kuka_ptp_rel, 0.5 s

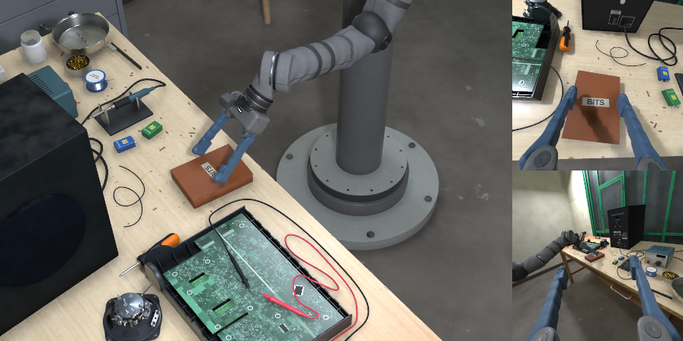R joints -40 34 23 138 119 -42 126, 377 -232 234, 71 71 -7, 71 -71 1, 124. L joints 28 -5 5 83 161 81 -39, 729 199 55, 68 -14 -72, -20 -98 0, 83. Camera 1472 1245 1415, -43 -52 -74, -74 67 -4

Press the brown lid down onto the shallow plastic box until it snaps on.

R: PTP_REL {A1 0.10, A2 0.08, A3 -0.11, A4 -0.05, A5 -0.13, A6 0.08, A7 0.11}
L: PTP_REL {A1 -0.82, A2 -0.42, A3 0.75, A4 -1.67, A5 1.06, A6 -3.02, A7 0.03}
L: GRIP(69.4)
